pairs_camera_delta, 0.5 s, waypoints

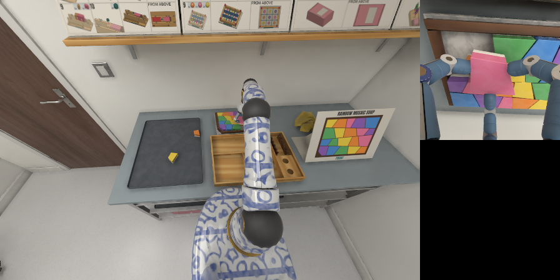R 211 -135 938, 0 59 80, -93 -30 23, 48, tips 0 -33 136, 28 16 133, -27 15 133. Base. Camera 745, 0 -61 -79

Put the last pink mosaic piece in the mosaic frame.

position x=+57 y=-15 z=+18 rotation rx=+0.5 ry=-1.4 rz=-2.3 grip=-15 thumb thumb_x=+0 thumb_y=+7 thumb_z=-2 index index_x=-10 index_y=-5 index_z=-4 middle middle_x=+8 middle_y=-3 middle_z=-3
